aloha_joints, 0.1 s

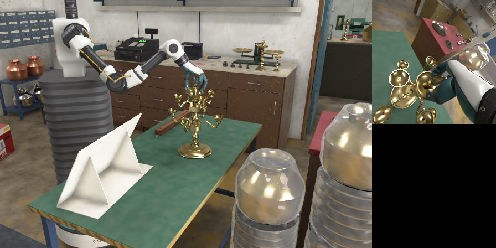R joints 38 33 90 27 -92 7, 562 -445 337, -1 -1 -100, 99 -15 -1, 44, tips 15 17 124, 24 76 125, 6 76 125, -10 40 66, -22 39 60. Torso joints 395. Base. Camera 199 -1879 740, 20 91 -37, 98 -22 -1
[0.668, 0.575, 1.576, 0.476, -1.599, 0.115, 0.46, 0.015, 0.017, 0.124, 0.024, 0.076, 0.125, 0.006, 0.076, 0.125, -0.010, 0.040, 0.066, -0.022, 0.039, 0.060, 0.395, 0.000, 0.000, 0.000]

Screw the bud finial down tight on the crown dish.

[0.723, 0.665, 1.462, 0.834, -1.587, -0.299, 0.46, 0.015, 0.017, 0.124, 0.024, 0.076, 0.125, 0.006, 0.076, 0.125, -0.010, 0.040, 0.066, -0.021, 0.039, 0.059, 0.395, 0.000, 0.000, 0.000]
